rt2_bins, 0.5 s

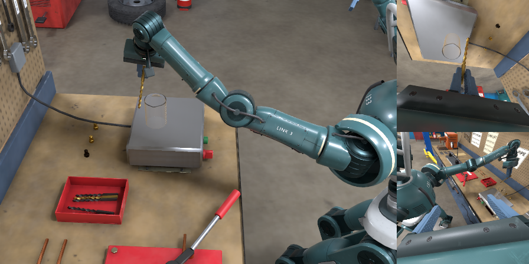R 382 -101 474, -24 85 -46, 87 40 28, 110. L 633 432 305, 39 -17 -91, 68 71 16, 9. Camera -229 1051 980, 54 -54 -65, -68 -73 3

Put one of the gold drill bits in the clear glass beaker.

0 128 128 128 128 128 128 0 148 86 128 89 126 168 255
